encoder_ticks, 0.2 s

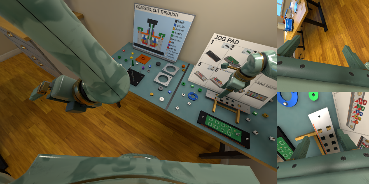R joints 76 66 -78 83 -126 94 -66, 501 -460 846, 1 1 -100, 81 -58 0, 71. L joints 152 0 -134 138 157 -105 139, 291 242 1047, 3 85 -53, 20 -52 -83, 110. Torso joints 287. Base. Camera 158 3 1311, 56 3 -83, 5 -100 0
2908,2804,1166,2997,614,3119,1295,71,3780,2043,524,3617,3830,851,3635,110,287,0,0,2048

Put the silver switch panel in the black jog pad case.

2913,2806,1159,2993,620,3115,1220,71,3780,2044,524,3617,3830,851,3635,110,287,0,0,2048
